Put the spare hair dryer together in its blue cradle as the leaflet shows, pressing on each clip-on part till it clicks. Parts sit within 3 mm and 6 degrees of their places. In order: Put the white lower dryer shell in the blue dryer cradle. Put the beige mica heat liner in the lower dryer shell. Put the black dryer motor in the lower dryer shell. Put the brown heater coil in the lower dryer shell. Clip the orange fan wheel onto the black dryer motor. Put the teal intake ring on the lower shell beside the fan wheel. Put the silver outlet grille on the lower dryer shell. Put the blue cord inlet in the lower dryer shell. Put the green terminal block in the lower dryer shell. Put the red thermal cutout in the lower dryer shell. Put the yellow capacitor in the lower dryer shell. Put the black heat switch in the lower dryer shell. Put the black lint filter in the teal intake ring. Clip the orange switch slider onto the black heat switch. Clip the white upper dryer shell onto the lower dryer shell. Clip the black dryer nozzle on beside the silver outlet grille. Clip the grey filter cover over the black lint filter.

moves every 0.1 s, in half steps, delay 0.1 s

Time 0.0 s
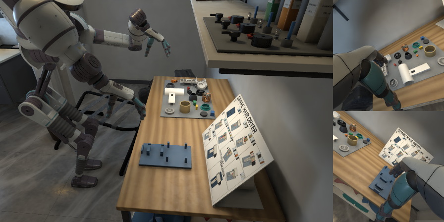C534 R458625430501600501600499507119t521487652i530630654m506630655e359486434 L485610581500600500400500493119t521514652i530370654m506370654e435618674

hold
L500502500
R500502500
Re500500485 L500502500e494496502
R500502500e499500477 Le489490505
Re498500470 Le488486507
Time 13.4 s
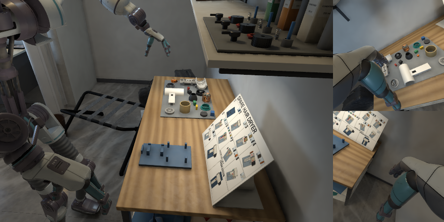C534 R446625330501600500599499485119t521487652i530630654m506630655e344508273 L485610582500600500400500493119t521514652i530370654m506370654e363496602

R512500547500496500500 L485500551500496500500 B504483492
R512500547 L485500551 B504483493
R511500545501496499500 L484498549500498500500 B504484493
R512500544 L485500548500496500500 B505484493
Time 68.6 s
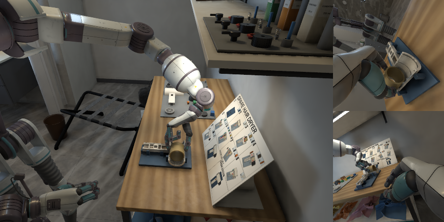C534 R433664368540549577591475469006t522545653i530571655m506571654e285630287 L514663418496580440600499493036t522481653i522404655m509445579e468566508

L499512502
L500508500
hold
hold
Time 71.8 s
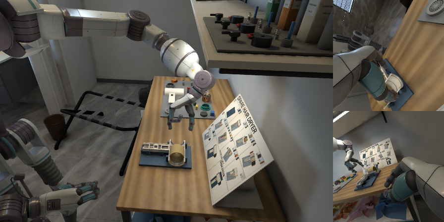C534 R433664368540549577591475469006t522545653i530571655m506571654e285630287 L519654447502591459595485473053t521492653i521391655m509446593e463553520

L519502605527522481500
L519504605526522480500
L520506603527520479500e477480531
L521506606527520479500e477482531
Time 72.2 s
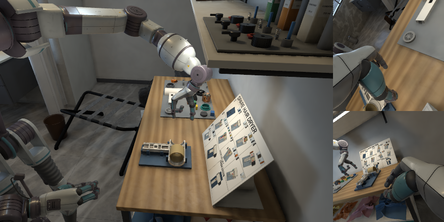C534 R433664368540549577591475469006t522545653i530571655m506571654e285630286 L524655473512597477586478453053t521492653i521391655m509446593e457549529

L521504606527520479500e474486531
L519506605527520479500
L519506605527520479500
L520508607526520480500
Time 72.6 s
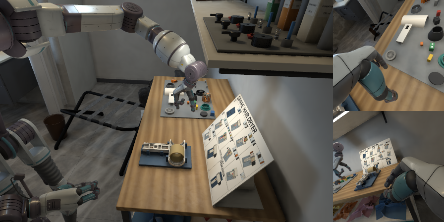C534 R433664368540549577591475469006t522545653i530571655m506571654e285630286 L528655493522597490576476439053t521492653i521391655m509446593e452547534

L520508607526522480500
L518508606527522479500
L516508605525522478500
L514508609524522479500e462496533
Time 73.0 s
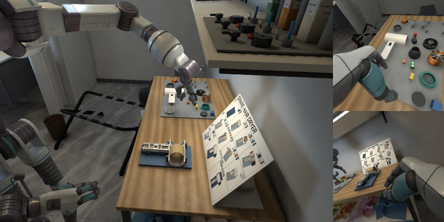C534 R433664368540549577591475469006t522545653i530571655m506571654e285630287 L533657516535594502562479424053t521492653i521391655m509446593e445547541

L513508610524524479500e463496531
L514506609524524479500
L511508609525524482500
L510510611523524481500
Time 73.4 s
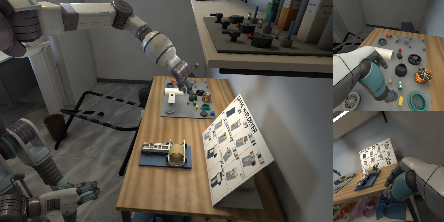C534 R433664368540549577592475469006t522545653i530571655m506571654e285630286 L537658539549587510545485412053t521492653i521391655m509446593e437546548

L508514607523524481500
L504516598522522483500
L505518582518520485500
L503524560512514488500
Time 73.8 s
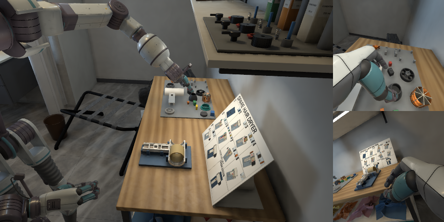C534 R433664368540549577592475469006t522545653i530571655m506571654e285630286 L539660561560579514528495404053t521492653i521391655m509446593e429547553

L501528538507508492500
L501518517505504496500
hold
L500500500
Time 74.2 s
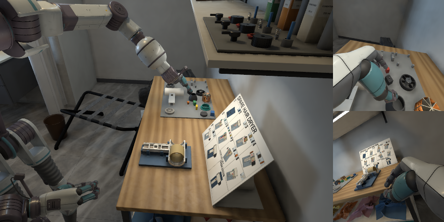C534 R433664368540549577592475469006t522545653i530571655m506571654e285630287 L540664570566574514521500402054t521492653i521391655m509446593e429549553

hold
hold
hold
L517504503
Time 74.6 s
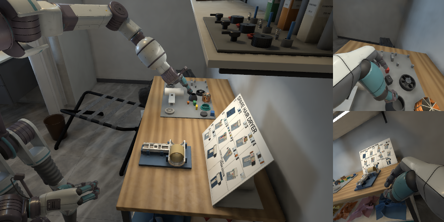C534 R433664368540549577591475469006t522545653i530571655m506571654e285630287 L540664570566574514521500402054t521492653i521391655m509446593e429549553

L535508507
L555512510e546510467
L568514511e556514457
L572514513e556520454
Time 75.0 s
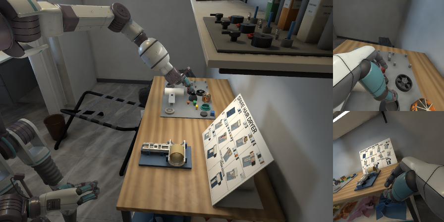C534 R433664368540549577591475469006t522545653i530571655m506571654e285630287 L549666572566574514521500402053t522492653i521391655m509446593e437551547

L561520511500500500500e550524455
L540532510
L525536505
L508530502
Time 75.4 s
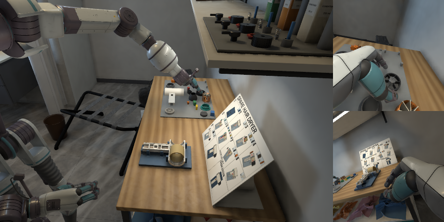C534 R433664368540549577591475469006t522545653i530571655m506571654e285630287 L560671574566574513521499402054t522493653i521391655m509446593e446557539

L498524499
L497516501
L498514499
L500508500
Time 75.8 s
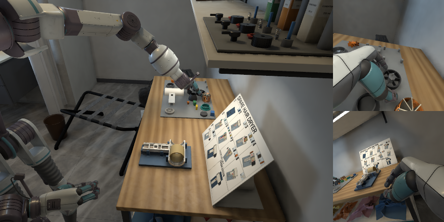C534 R433664368540549577591475469006t522545653i530571655m506571654e285630287 L560675574566574513521499402054t522493653i521391655m509446593e448559537

hold
hold
L500504500
L500506500
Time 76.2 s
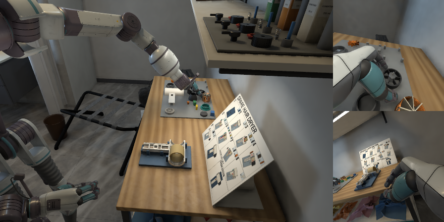C534 R433664368540549577591475469006t522545653i530571655m506571654e285630287 L560676574566574514521499402054t522493653i521391655m509446593e448560536

hold
L502506501
hold
Lt498500500
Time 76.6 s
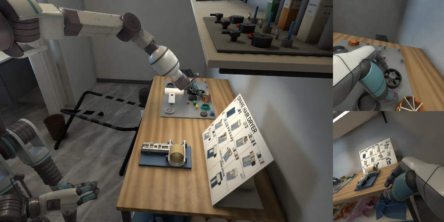C534 R433664368540549577591475469006t522545653i530571655m506571654e285630287 L560676574566574514521500402054t522493653i522391655m509446593e448560536

hold
L502500501i499500500
L502496501t498499500
L502494501
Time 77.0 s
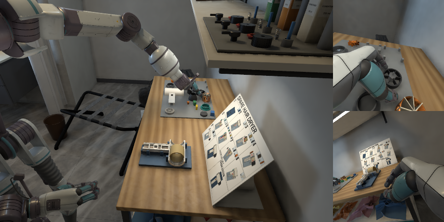C534 R433664368540549577591475469006t522545653i530571655m506571654e285630287 L560676574566574514521500402054t522493653i522391655m509446593e448560536

hold
Lt501500500
Lt501498500i501501500
Lt501495500i501504500
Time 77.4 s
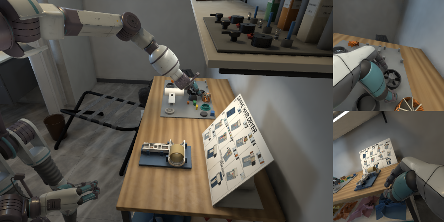C534 R433664368540549577591475469006t522545653i530571655m506571654e285630287 L560675574566574514521499402054t521493653i521391655m509446593e448559537

Li500505500
Lt500495500i500505500
Lt500496500i500505500
Lt500496500i500505500
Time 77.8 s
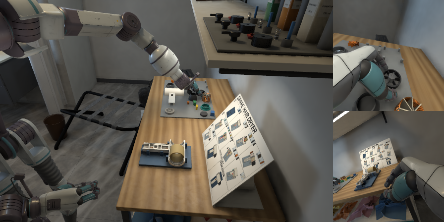C534 R433664368540549577591475469006t522545653i530571655m506571654e285630287 L560675574566574514521500402047t521488653i521396655m509446593e448559537

Lt500496500i500505500
Lt500496500i500505500
Lt500496500i500499500
Lt500501500i500501500
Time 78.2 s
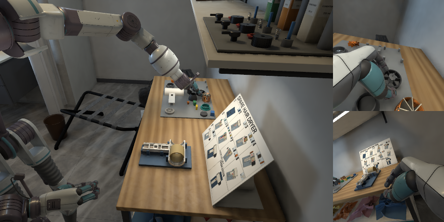C534 R433664368540549577591475469006t522545653i530571655m506571654e285630287 L560675574566574514521500402040t521483653i521401655m509446593e448559537

Lt500496500i500506500m500500499
Lt500490499i501512499m500501496
Lt501486498i502515498
Li502513498m500500496
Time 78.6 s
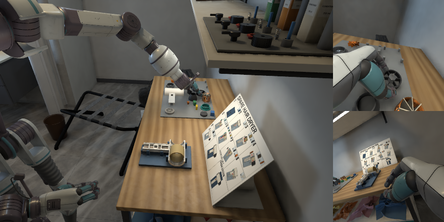C534 R433664368540549577591475469006t522545653i530571655m506571654e285630287 L560675574566574514521500402037t521482653i521403655m509446590e448559537

Lt501484498i502515498m500500496
L500494500m500500496
L500484500m500500496
L500476500m500500496
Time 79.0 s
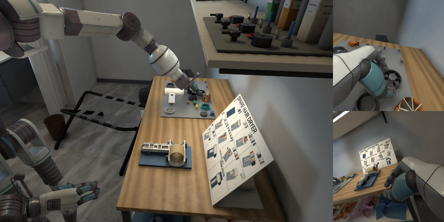C534 R433664368540549577591475469006t522545653i530571655m506571654e285630287 L560675574566574514521500402037t521482653i521404654m509446586e448559537

L498472499
L500468500m500500496
L500468500
L500480500
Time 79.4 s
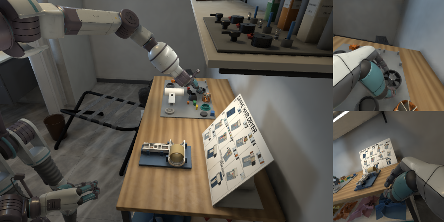C534 R433664368540549577591475469006t522545653i530571655m506571654e285630287 L560668574566574514521500402037t521482653i521404654m509446581e444555541

Lm500498498
hold
hold
L495482492498500503500
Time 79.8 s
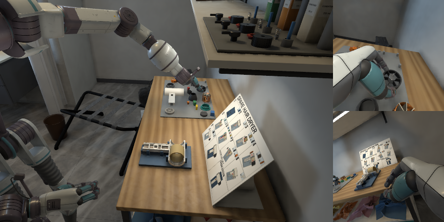C534 R433664368540549577591475469006t522545653i530571655m506571654e285630287 L560667574566574514521500402038t521482653i521404654m509444578e444554541

L488464481494496506500
L478450459488492512500
L469450435483488520500
L462452419478484524500e486468515
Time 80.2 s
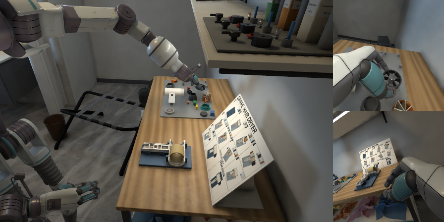C534 R433664368540549577591475469006t522545653i530571655m506571654e285630287 L557659568561579512525495403038t521482653i521404654m509444578e439549546

L459462413476482525500
L461470409475482527500
L461476409475482527500
L462482407473480526500
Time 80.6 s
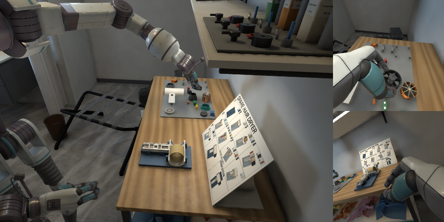C534 R433664368540549577591475469006t522545653i530571655m506571654e285630287 L547652549545589505539485409038t521482653i521404654m509444578e438545547

L461488405474480524500
L464492401474478524500e526492480
L466498401474478524500e532492475
L469502400473478521500
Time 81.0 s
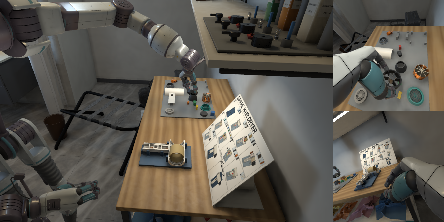C534 R433664368540549577591475469006t522545653i530571655m506571654e285630287 L540650532532594495553478418038t521482653i521404654m509444578e440544545

L472506399473476521500
L473510397473476521500
L474510396473476521500
L474508396473478521500
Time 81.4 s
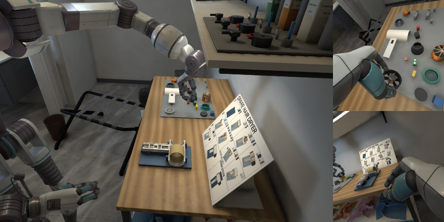C534 R433664368540549577591475469006t522545653i530571655m506571654e285630287 L533651510521596482569473433038t521482653i521404654m509444578e446544540

L474508396473478521500t502485498e530506469
L477506395473478521500
L478502396473478521500
L478500396472478523500
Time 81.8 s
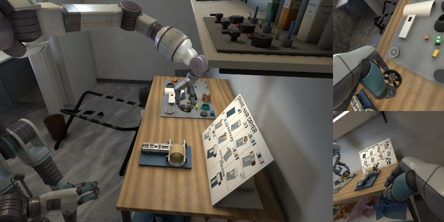C534 R433664368540549577591475469006t522545653i530571655m506571654e285630287 L527652485510593466584474453037t522482653i521404654m509444578e453547533

L478500396472480523500
L478498396472480523500
L477498398472480523500e525518470
L477496398474480524500
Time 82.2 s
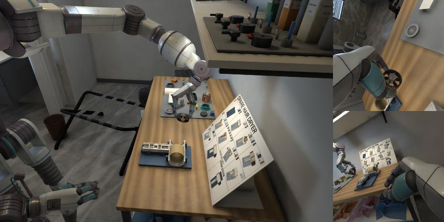C534 R433664368540549577591475469006t522545653i530571655m506571654e285630287 L522652465503588452593480469037t522482653i521404654m509444578e457550528

L477498398472482523500
L479502399472482523500
L480508404474482524500
L484522425480486518500
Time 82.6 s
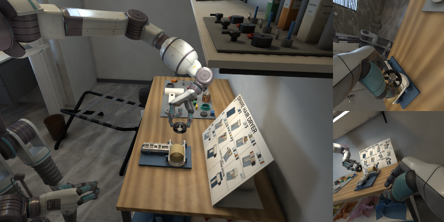C534 R433664368540549577591475469006t522545653i530571655m506571654e285630287 L517651441497576435599493487037t522482653i521404654m509444578e462557521

L490534450486490512500
L497538475e510522480
L498534492495498501500e507514485
L500520500
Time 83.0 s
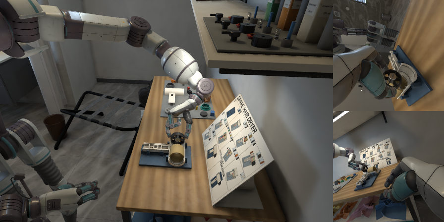C534 R433664368540549577592475469006t522545653i530571655m506571654e285630287 L515656431495571429600500493037t522482653i521404654m509444578e464561517

hold
hold
hold
L500506493497500501500
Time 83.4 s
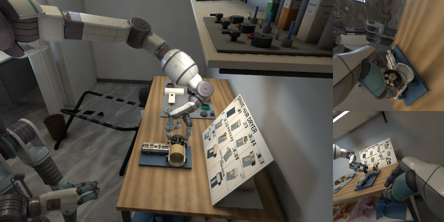C534 R433664368540549577591475469006t522545653i530571655m506571654e285630287 L515659431495570428600500493037t522482653i521404654m509444578e464562516

L498514487495500501500
L498516485
L500510488496502500500
hold
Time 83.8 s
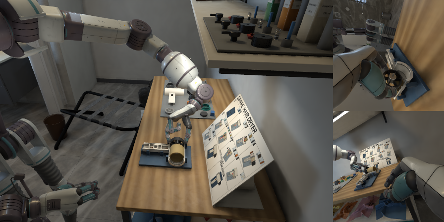C534 R433664368540549577592475469006t522545653i530571655m506571654e285630287 L514661429494568427600501493037t522482653i521404654m509444578e464564515

hold
hold
hold
L500502500
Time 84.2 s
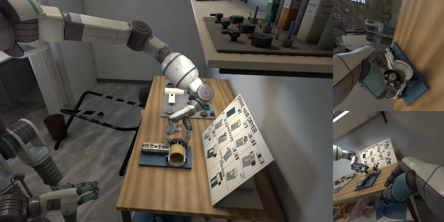C534 R433664368540549577591475469006t522545653i530571655m506571654e285630287 L514661428494567426600500492037t522482653i521404654m509444578e465565514

L500506500
L500510500
L500512500t500485498
L500512500
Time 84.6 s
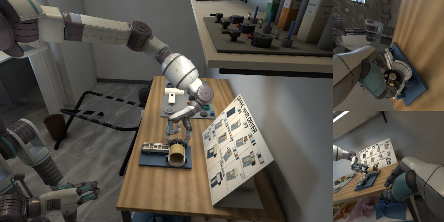C534 R433664368540549577591475469006t522545653i530571655m506571654e285630287 L515663428494567426600500492037t522482653i521404654m509444578e465566513

L500514500
L500516500
hold
hold
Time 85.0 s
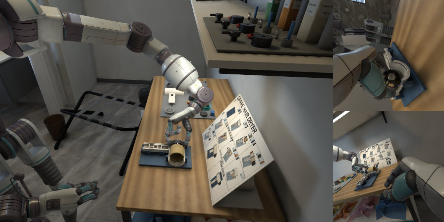C534 R433664368540549577591475469006t522545653i530571655m506571654e285630287 L514664428494566426600501492038t519482653i521403654m509444578e465567512

hold
Lt505485499
hold
L502502501
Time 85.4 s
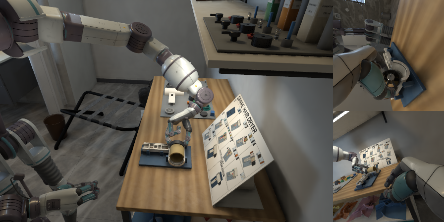C534 R433664368540549577591475469006t522545653i530571655m506571654e285630287 L514664428494566426600501492038t518482653i521403654m509444578e465567512

L502496501
L502490501
L502486501
L500486500
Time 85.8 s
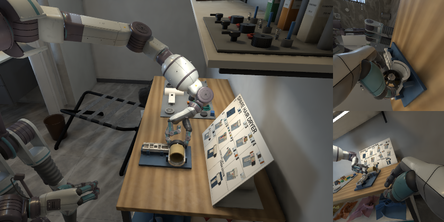C534 R433664368540549577592475469006t522545653i530571655m506571654e285630287 L515664428494567426600501492038t521482653i521403654m509444578e465566513

hold
hold
hold
L502498501493500500500
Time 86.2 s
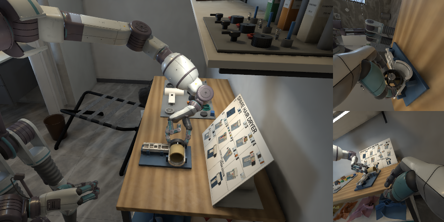C534 R433664368540549577591475469006t522545653i530571655m506571654e285630287 L514662428494567426600500492038t522482653i521403654m509444578e464565514

L501494503486500501500
L500494504483502501500
L500492504483502501500
L499498502483502501500
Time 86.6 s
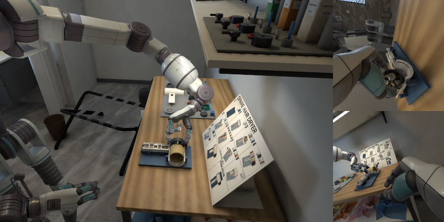C534 R433664368540549577591475469006t522545653i530571655m506571654e285630287 L515660428493561421600500491038t522482653i521403654m509444578e464567515

L499504502487500502500
L500512500493500500500
L500514500
L500510500
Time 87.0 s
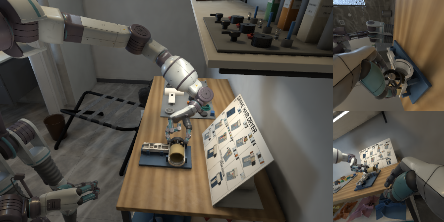C534 R433664368540549577591475469006t522545653i530571655m506571654e285630287 L515661429492553416600500491038t522482653i521403654m509444578e463570514

hold
Lt500484498
hold
hold
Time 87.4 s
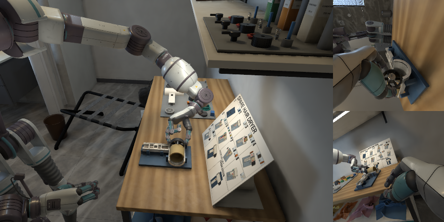C534 R433664368540549577591475469006t522545653i530571655m506571654e285630287 L515662429492553415600500491038t522482653i521403654m509444578e463571514

L500502500
L500504500
L500508500
L500512500
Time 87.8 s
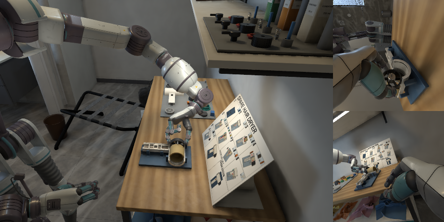C534 R433664368540549577591475469006t522545653i530571655m506571654e285630287 L515663429492553415600500491038t522482653i521403654m509444578e463571513

L500516500
L500518500
hold
L499504502
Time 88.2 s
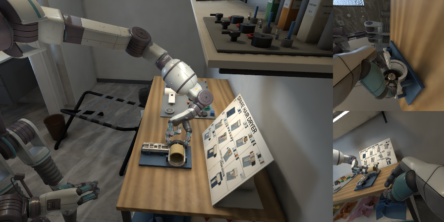C534 R433664368540549577591475469006t522545653i530571655m506571654e285630287 L515665428492553415600500491038t522482653i521403654m509444578e463573512

hold
hold
Lt500488499i501511499
Lt500496500i500504500
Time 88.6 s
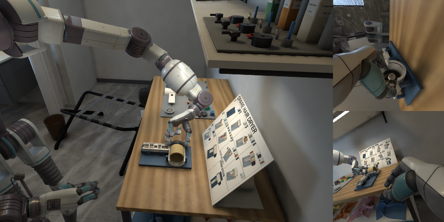C534 R433664368540549577591475469006t522545653i530571655m506571654e285630287 L515666429492553415600500491038t522482653i521403654m509444578e463573512

Lt500501500i500499500
hold
Lt500501500i500499500
Lt500501500i500499500
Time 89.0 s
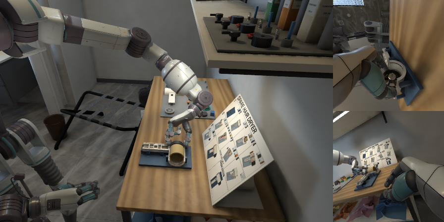C534 R433664368540549577591475469006t522545653i530571655m506571654e285630287 L515666429492553415600500491040t522484653i521402654m509444578e463573512

Lt500503500i500497500
Lt500506500i500494500m500501504
Lt499506500i500493500m500502508
Lm500502509
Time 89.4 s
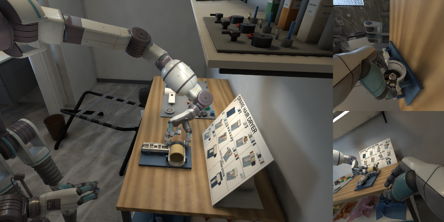C534 R433664368540549577591475469006t522545653i530571655m506571654e285630287 L515666429492553415600500491045t522487653i521399655m509444579e463573512

Lm500501509
Lt500501500m500500506
Lm500499504
Lm500499502
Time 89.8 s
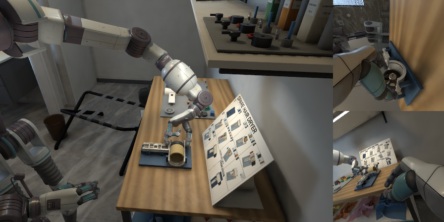C534 R433664368540549577591475469006t522545653i530571655m506571654e285630287 L515666429492553415600500491050t521491653i521394655m509446591e463573512

hold
Lm500500501
L500498500
L501488498
